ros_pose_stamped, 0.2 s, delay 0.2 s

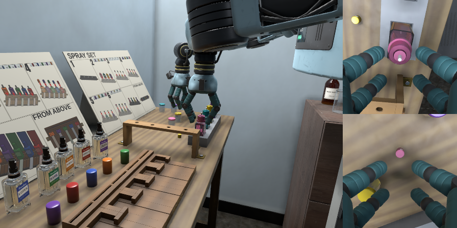R 434 -421 57, 0 0 -100, -64 -77 0, 25, tips 18 -21 131, 19 20 131, -19 21 131, -19 -21 131. L 347 -133 88, 0 0 -100, -100 9 0, 32, tips 19 24 131, 19 -24 131, -19 -24 131, -19 24 131. Base. Camera 349 613 301, 11 -96 -27, -99 -13 4
right_pose: {position: {x: 0.4336, y: -0.4209, z: 0.0570}, orientation: {x: -0.939, y: 0.343, z: 0.000, w: 0.001}}
right_gripper: {position: 0.0255}
right_thumb: {thumb_x: 0.0182, thumb_y: -0.0212, thumb_z: 0.1312}
right_index: {index_x: 0.0186, index_y: 0.0205, index_z: 0.1310}
right_middle: {middle_x: -0.0186, middle_y: 0.0207, middle_z: 0.1310}
right_ring: {ring_x: -0.0186, ring_y: -0.0208, ring_z: 0.1311}
left_pose: {position: {x: 0.3468, y: -0.1335, z: 0.0882}, orientation: {x: -0.674, y: 0.739, z: 0.001, w: 0.001}}
left_gripper: {position: 0.0325}
left_thumb: {thumb_x: 0.0186, thumb_y: 0.0245, thumb_z: 0.1312}
left_index: {index_x: 0.0186, index_y: -0.0242, index_z: 0.1309}
left_middle: {middle_x: -0.0186, middle_y: -0.0235, middle_z: 0.1309}
left_ring: {ring_x: -0.0186, ring_y: 0.0238, ring_z: 0.1310}
base: {forward: 0.0000, left: 0.0000, turn_left: 0.000}

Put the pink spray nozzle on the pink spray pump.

right_pose: {position: {x: 0.4349, y: -0.4200, z: 0.0544}, orientation: {x: -0.929, y: 0.370, z: 0.001, w: 0.001}}
right_gripper: {position: 0.0143}
right_thumb: {thumb_x: 0.0182, thumb_y: -0.0172, thumb_z: 0.1303}
right_index: {index_x: 0.0186, index_y: 0.0154, index_z: 0.1295}
right_middle: {middle_x: -0.0186, middle_y: 0.0157, middle_z: 0.1295}
right_ring: {ring_x: -0.0186, ring_y: -0.0148, ring_z: 0.1296}
left_pose: {position: {x: 0.3465, y: -0.1328, z: 0.1047}, orientation: {x: -0.674, y: 0.739, z: 0.001, w: 0.001}}
left_gripper: {position: 0.0321}
left_thumb: {thumb_x: 0.0187, thumb_y: 0.0243, thumb_z: 0.1312}
left_index: {index_x: 0.0186, index_y: -0.0239, index_z: 0.1309}
left_middle: {middle_x: -0.0186, middle_y: -0.0234, middle_z: 0.1314}
left_ring: {ring_x: -0.0186, ring_y: 0.0236, ring_z: 0.1312}
base: {forward: -0.0001, left: 0.0000, turn_left: 0.000}
